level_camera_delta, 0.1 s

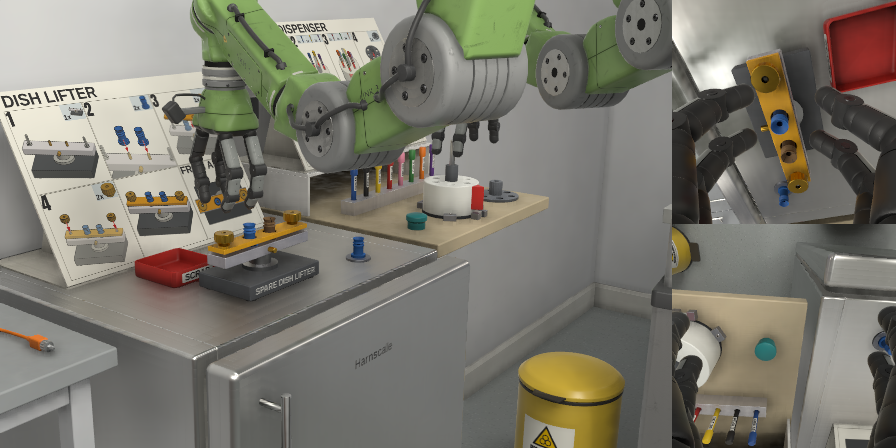R 216 250 1422, 0 100 0, -53 0 -85, 126, tips 18 -74 147, 18 74 147, -18 74 147, -18 -74 147. L -147 286 1175, 0 100 0, -60 0 80, 41, tips 18 29 147, 18 -28 146, -18 -28 146, -18 28 147. Base. Camera 422, 0 27 96, 100 -1 0

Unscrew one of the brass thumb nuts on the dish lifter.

R500500500500500500500 L502504489500484500502t500501500i500498500m500498500r500502500 B500500500
